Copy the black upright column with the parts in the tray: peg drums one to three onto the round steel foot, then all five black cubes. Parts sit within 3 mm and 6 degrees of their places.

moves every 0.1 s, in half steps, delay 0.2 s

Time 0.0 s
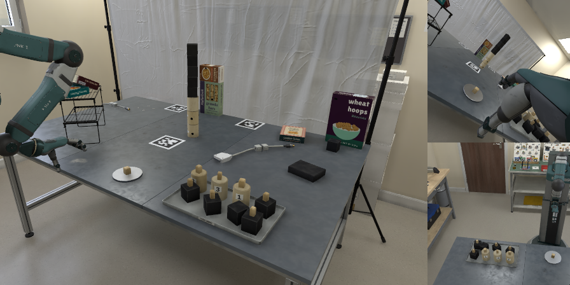C523 R362634519527588539557453567096t515488623i521606624m504606625e373538526

hold
B500500497
B500500488
B500500474
B500500462
R503500499 B500500451
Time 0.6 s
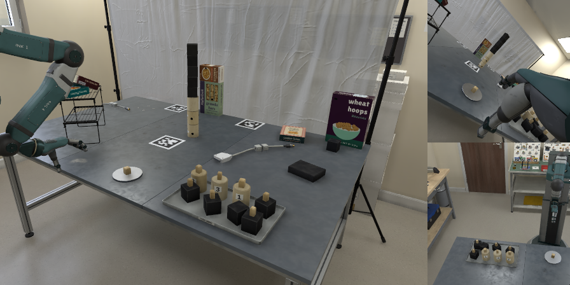C523 R364634518528588538559453566096t515488623i521606624m504606625e374538525

B500500442
B500500435
B500500429
B500500425
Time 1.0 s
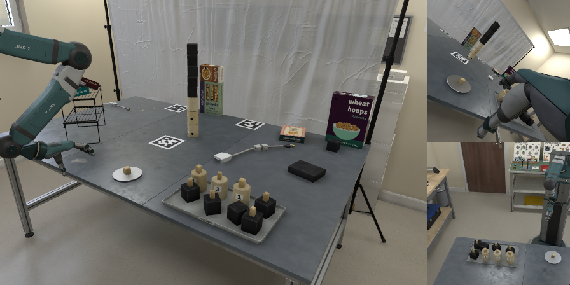C523 R374634509534588533568453556096t515488623i521606624m504606625e385538516

B500500424
B500500424
B500500427
B500500432
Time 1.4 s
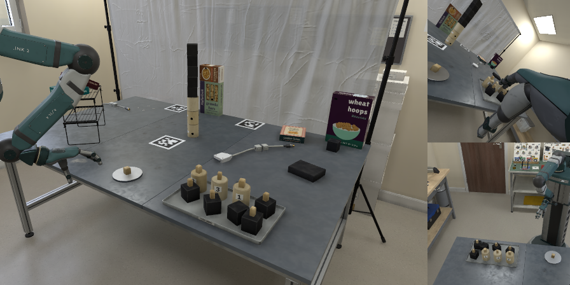C523 R386634493541588524579453539096t515488623i521606624m504606625e397538498

B500500439
B500500447
B500500457
B500500468
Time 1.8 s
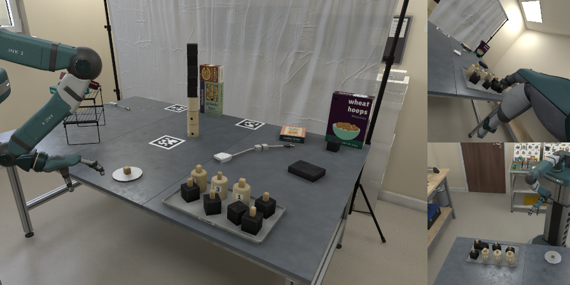C523 R393634478545588516585453522096t515488623i521606624m504606625e406538479

B500500481
R498500501 B501500493
B509500499
B522500501
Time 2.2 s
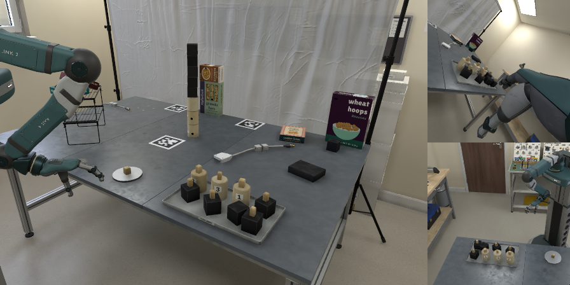C523 R395634471546588512587453515096t515488623i521606624m504606625e408538469

B535500501
B547500501
B555500500
R503500501 B559500500
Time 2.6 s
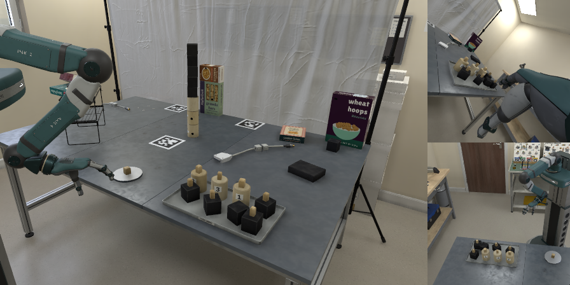C523 R406634473546588512587453515096t515488623i521606624m504606625e417538471

B558500500
B555500501
B547500501
B536500500
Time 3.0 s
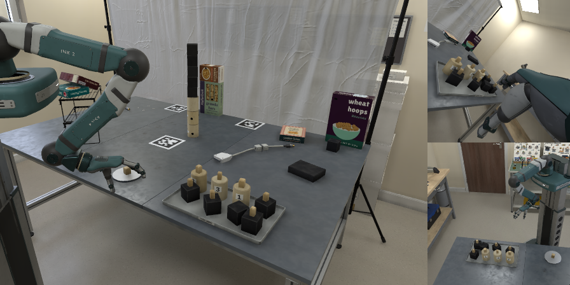C523 R431634478546588512587453515096t515488623i521606624m504606625e441538476

B523500500
hold
hold
hold
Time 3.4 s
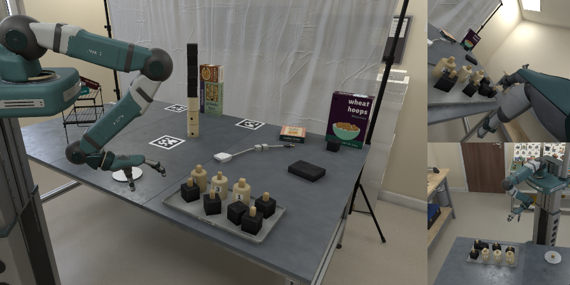C523 R445634480546588512587453515096t515488623i521606624m504606625e457538479

hold
hold
R522498510498498501500t500504501i500495501m500495500
R542494518495494504500
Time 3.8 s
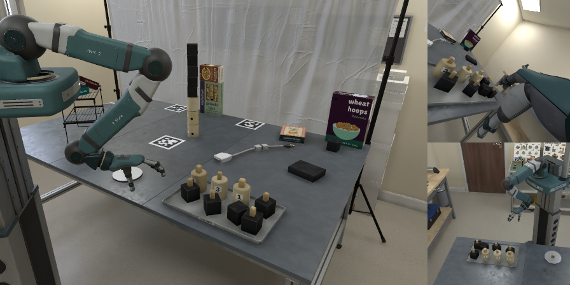C523 R444634480546588512587453515096t515488623i521606624m504606625e457538479

R564496529492492507500i500493501m500495500
R583500536489490510500t500505500i500496500m500495500
R594504542485486511500t500511502i500494501m500497500
R598504548482484515500t500503500i500499500m500497500
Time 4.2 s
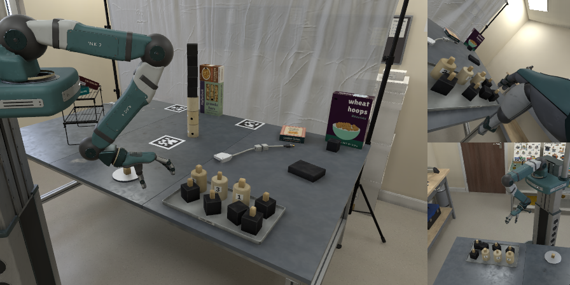C523 R455634485542590511588457521092t515492624i521598626m504601625e458528481

R603504550480484517500t500511501i500493501m500496500
R606504551478484518500t500497499i500502499m500499500
R605504549478482518500
R602502548478482518500
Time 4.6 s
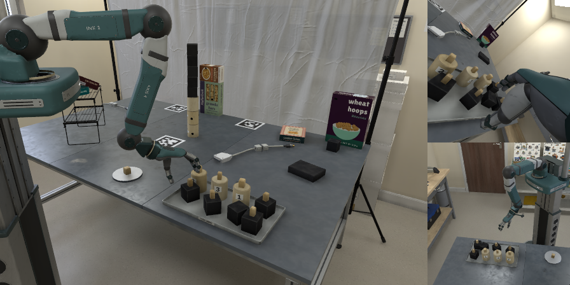C523 R477635495531595502588470537078t515502625i521593626m504596625e457509486

R602504548479482520500
R602508548479482520500
R602510548480484517500
R597512546484484516500
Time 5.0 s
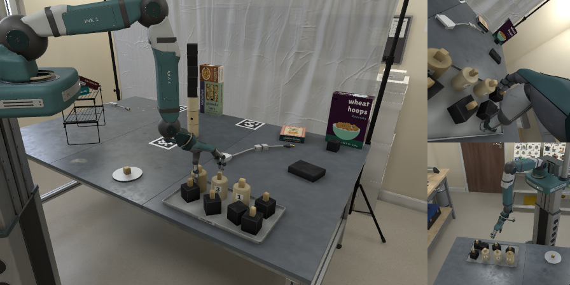C523 R499637505519598489585490552086t515496624i521597625m504597625e455501488

R585514541487486513500
R573518535491490509500
R559522527492492507500
R549524520495494504500
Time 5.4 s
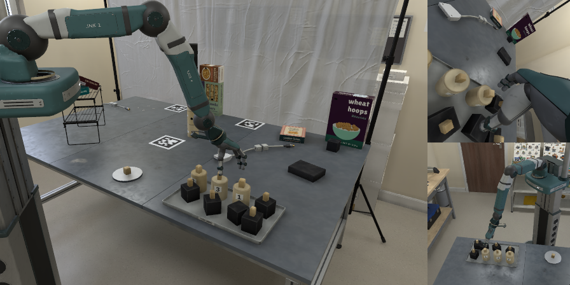C523 R519640514510597479579506561086t515496624i521597625m504597625e455507490

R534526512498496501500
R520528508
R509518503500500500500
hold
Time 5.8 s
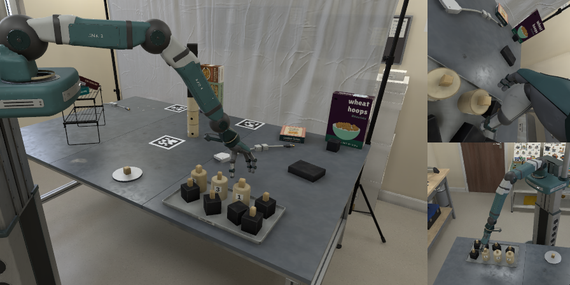C523 R529645517507597475576511564086t515496624i521597625m504597625e456519491

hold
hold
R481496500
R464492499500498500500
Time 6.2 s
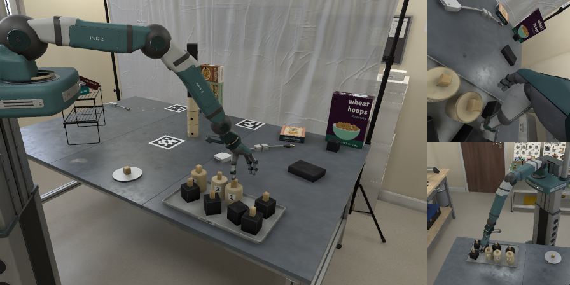C523 R529647518507597475576511564086t515496624i521597625m504597625e456522491

R463498497
R470504497500498500500
R483506499
hold
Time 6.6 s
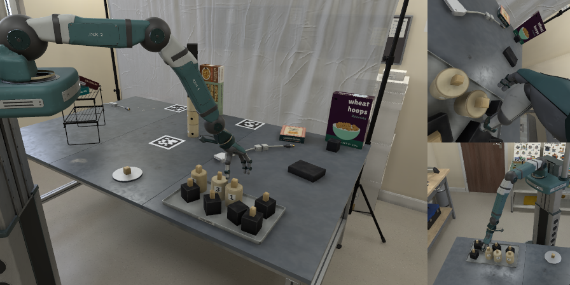C523 R523646517508597476575510565086t515496624i521597625m504597625e456518492

hold
hold
R500532500t500506500i500494500m500495500
R503564501
R503576501t500505500i500494500m500495500
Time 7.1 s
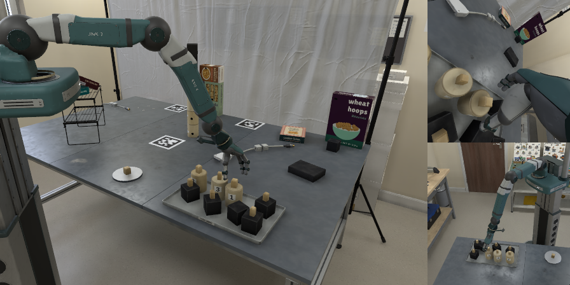C523 R522647517508597476575510565086t515496624i521597625m504597625e455517492

R501568502t500505500i500494500m500495500
R498550501t500505500i500494500m500495500
R500530500t500501500i500494500m500495500
R501516502t500499500i500494500m500495500
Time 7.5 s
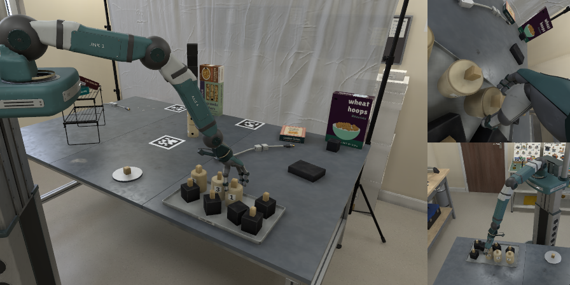C523 R522661517507597475575511565073t515502624i521590625m504591625e454532492

R500508500i500499500m500495500
R499506498m500495500
Rm500499500
Rt500505501i500496501
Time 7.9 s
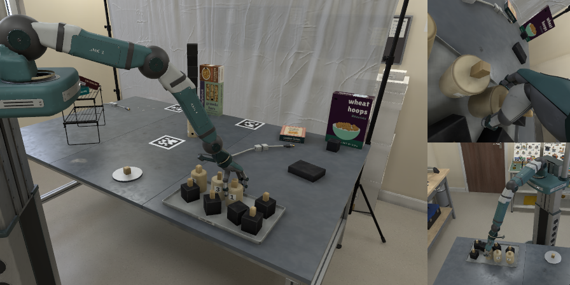C523 R522666518508597476575510565067t515502624i521585625m504585625e453537491

Rt500510500i500493500m500498499
Rt500511500i500492500
Rm500497500
R500502500499498498500t500511500i500492500m500496500
R498504501494490496500t500515500i500490500m500495500
R496504501491482492500
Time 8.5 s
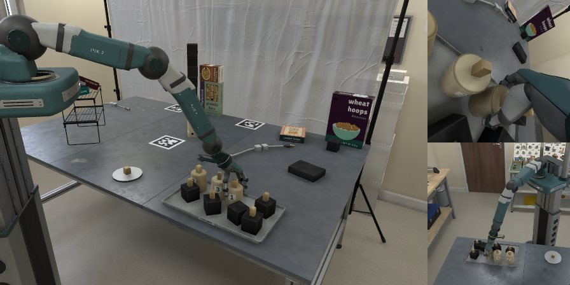C523 R522666517508597476575510565065t515504624i521585625m504584625e453538491

R496506501491484492500t501516500i499489499m500494499
R496500501494490496500
R497480499
R500456500498498501500
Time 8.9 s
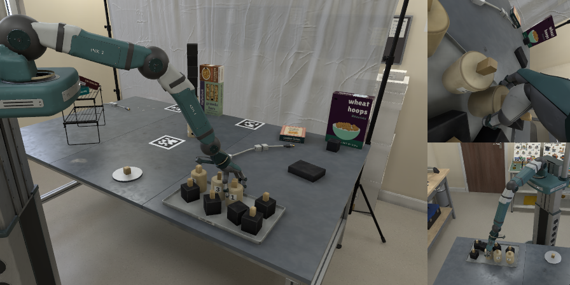C523 R522666518515595472569510572064t515504624i521584626m504583625e453538492

R502428499
R500412500
R500402500500500500500
R497398499
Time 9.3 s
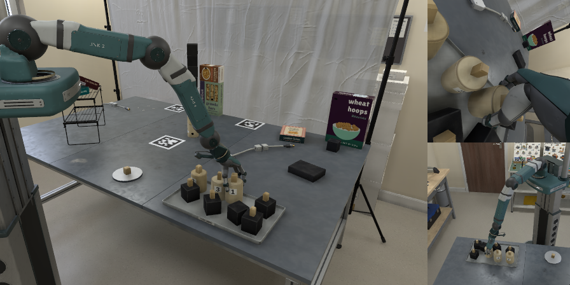C523 R522658518516594472567510573064t515504624i521584625m504583625e455528493

R490394501
R479394507501498502500
R454410520501494502500
R430436532501490502500
